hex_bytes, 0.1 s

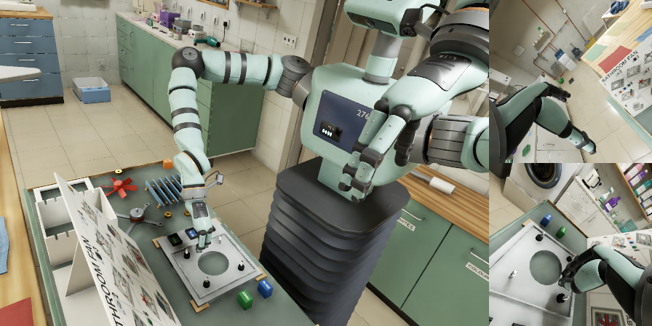R -27 588 581, -1 100 -1, 36 -1 -93, 4, tips 14 30 105, 18 44 104, 3 48 107. L 152 144 263, 0 100 0, 76 0 65, 81, tips 13 10 103, 18 -89 104, 3 -90 105. Base. Camera 1512, 7 51 86, 99 -14 0

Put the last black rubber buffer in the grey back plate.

8CD7907EE800800800FFF8008008008008008008008008007FA7FE802800800800000800800800800800800800800800800800800
